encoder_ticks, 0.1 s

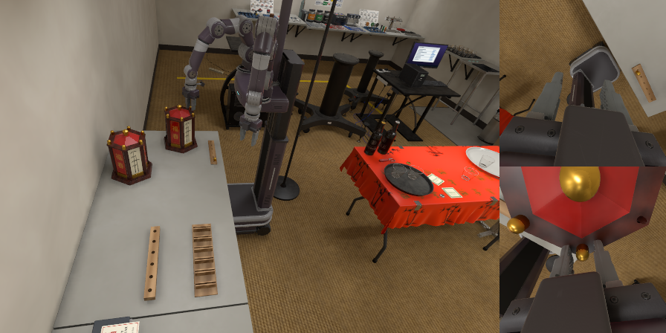R joints -17 22 61 74 1 24 -31, 408 -80 236, 0 0 -100, 74 -68 0, 32. L joints 70 12 25 130 1 13 -26, 146 425 340, 0 0 -100, 70 -71 0, 56. Torso joints 915. Base. Camera 435 1521 1105, -22 -74 -63, -98 18 13
1854,2295,2738,2886,2054,2318,1696,32,2847,2181,2334,3529,2060,2194,1747,56,915,0,0,2048

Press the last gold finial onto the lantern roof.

1849,2264,2735,2908,2054,2330,1702,32,2848,2181,2334,3529,2060,2194,1746,56,915,0,0,2048
